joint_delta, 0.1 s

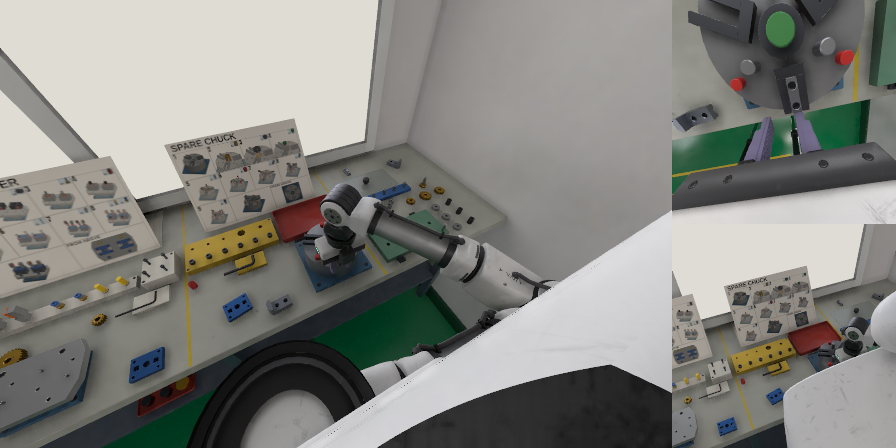R joints 101 86 -87 137 90 -95 36, 517 -179 948, 0 0 -100, 0 -100 0, 30. Torso joints 681. Base. Head -26 49. Camera 241 -34 1470, 60 -29 -75, -44 -90 0

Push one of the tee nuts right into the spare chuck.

R502512534504534486523503 B500500500
